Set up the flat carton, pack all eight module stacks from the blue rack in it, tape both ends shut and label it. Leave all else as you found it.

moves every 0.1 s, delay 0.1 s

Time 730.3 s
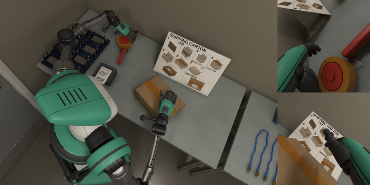C565 R559787368523579557527438574000t555604575i521610622m504611624r487609621l468603603e523801249 L496806497508598517410500543096t515526615i521381616m504380617r488380613l472383593e415749442

L522487506513498491500
L522486504513498492500
L521486501513498491500
L518485496512499489500e488496498
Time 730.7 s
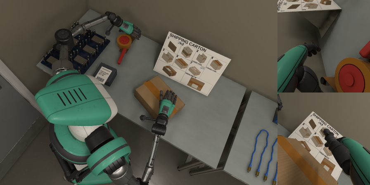C565 R559787368523579557527438574000t555604575i521610622m504611624r487609621l468603603e523801249 L506799500520591536409504540096t515526615i521381616m504380617r488380613l472383593e412748442

L515484492511499488500
L513481491510499488500
L513481489509499488500
L514481489509499487500
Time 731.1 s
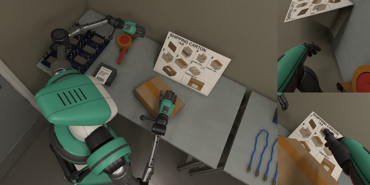C565 R559787368523579557527438574000t555604575i521610622m504611624r487609621l468603603e523801249 L513792498532580551409512539096t515526615i521381616m504380617r488380613l472383593e407747441

L514481489509499487500
L511484489507500490500
L508488491505500493500
L505494495503500496500
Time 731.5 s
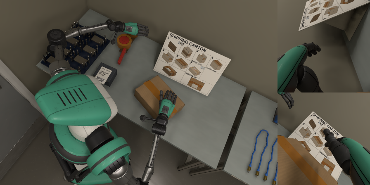C565 R559787368523579557527438574000t555604575i521610622m504611624r487609621l468603603e523801249 L519784494544567560411522540096t515526615i521381616m504380617r488380613l472383593e402747440

L502498498
hold
hold
hold
B495498501
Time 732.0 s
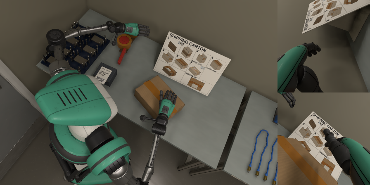C565 R559787368523579557527438574000t555604575i521610622m504611624r487609621l468603603e523801249 L520782493546564562412524541096t515526615i521381616m504380617r488380613l472383593e402747440

B485493504
B473488507
B462483510
B453479512
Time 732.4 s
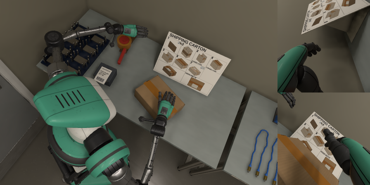C565 R557788367522579557527439574000t555604575i521610622m504611624r487609621l468603603e521801245 L518784491546564561412524540096t515526615i521381616m504380617r488380613l472383593e397747434

B447475514
B443474515
B440472516
B439472516
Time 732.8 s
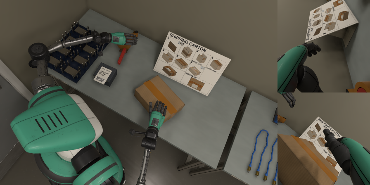C565 R542787348520579558524438575000t555604575i521610622m504611624r487609621l468603603e512801227 L497782471543564564410524537096t515526615i521381616m504380617r488380613l472383593e381747412

B441473515
B445475514
B452478513
B461482511
